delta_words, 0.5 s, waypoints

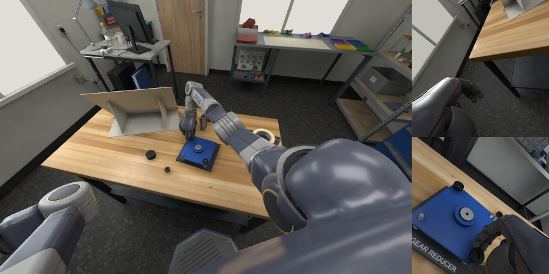R -72 571 492, 1 100 0, -28 1 -96, 24, tips 15 23 125, 24 60 126, 6 64 126, -10 40 66, -21 39 59. L -595 494 16, 0 100 0, 50 0 -86, 73, tips 15 -3 125, 24 -91 126, 6 -91 126, -10 -40 66, -21 -39 60. Base. Head -30 50. Camera 1437, 0 76 65, 100 0 0

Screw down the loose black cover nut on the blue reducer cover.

R left 1 down 1 cw 11 close 18t501514497i499495497m500492497r500500494l501501496 L right 0 open 1t500501500i500500500m500500500r500500500l500500500 B500500500
